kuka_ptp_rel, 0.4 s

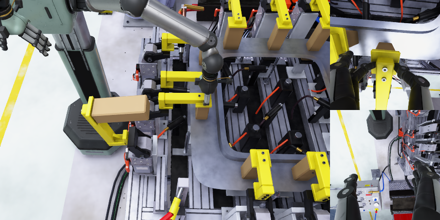R joints 159 -4 -115 86 -64 71 91, 404 74 1454, 0 0 -100, 0 100 0, 126, tips 0 -75 145, 23 74 147, 0 74 147, -23 74 147. L joints 129 35 121 70 45 47 -26, 407 735 1161, 0 0 -100, 100 0 0, 36, tips 0 27 143, 23 -79 145, 0 -26 145, -23 -79 145. Torso joints 889. Camera 1069 582 2180, -50 -2 -86, -3 100 0

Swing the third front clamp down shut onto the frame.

R: PTP_REL {A1 0.01, A2 0.36, A3 0.16, A4 0.38, A5 -0.05, A6 -0.19, A7 0.10}
L: PTP_REL {A1 1.36, A2 -0.85, A3 -0.98, A4 0.67, A5 0.46, A6 0.69, A7 0.14}
L: GRIP(39.1)
L: SET_thumb({thumb_x 0.0, thumb_y 2.0, thumb_z -0.9})
L: SET_middle({middle_x 0.0, middle_y -1.2, middle_z -0.3})
